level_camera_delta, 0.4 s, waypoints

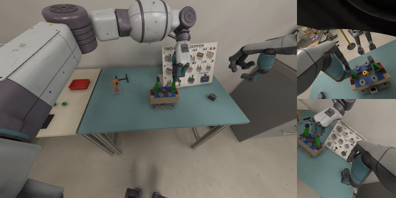R 382 261 348, 0 100 0, -26 0 97, 13, tips 24 34 133, 26 82 135, 9 54 93. L 148 342 434, -4 100 -5, -15 4 99, 6, tips 21 -38 153, 24 -74 155, 9 -56 78. Base. Head 11 51. Camera 561, 0 77 63, 100 0 0

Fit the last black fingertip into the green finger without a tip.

R500500500500500500501t500500500i499501500m500500500 L500500500500500500503t500502500i500498500m500500500 B500500500
